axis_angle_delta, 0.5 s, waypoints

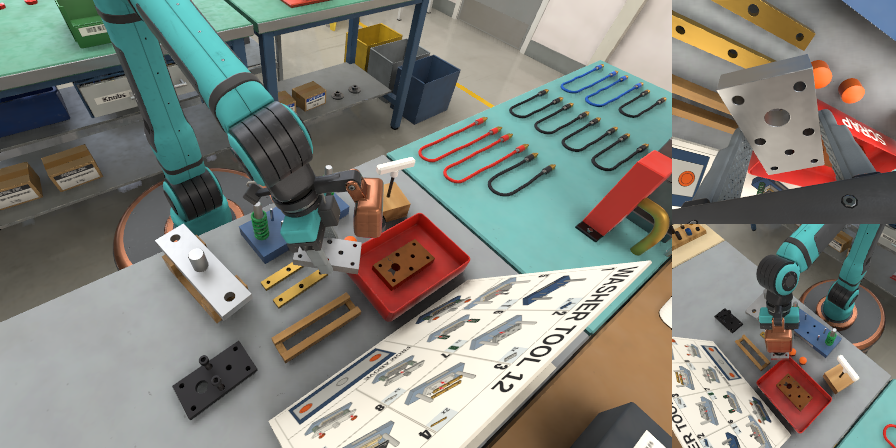R 608 129 81, 23 27 -93, -77 63 -1, 56. Camera 892 -63 575, -51 37 -77, 52 85 6

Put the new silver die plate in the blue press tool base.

position: -1.6 0.8 0.4; rotation: 0.00 0.01 1.00 18.6; gripper: 4.6
